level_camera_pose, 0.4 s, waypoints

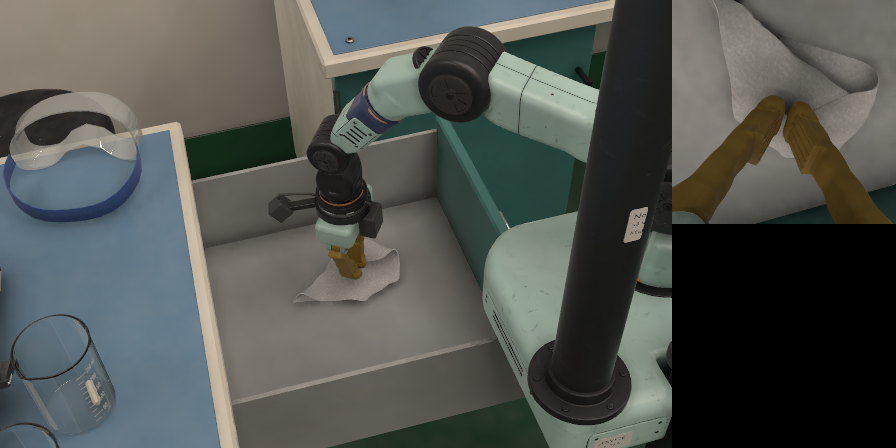R -41 853 772, 3 100 8, 36 -8 93, 3. Camera 889, -5 71 70, 100 7 0
R490713443503600508536492593003

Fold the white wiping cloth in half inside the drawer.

R490716443503600508536492593006
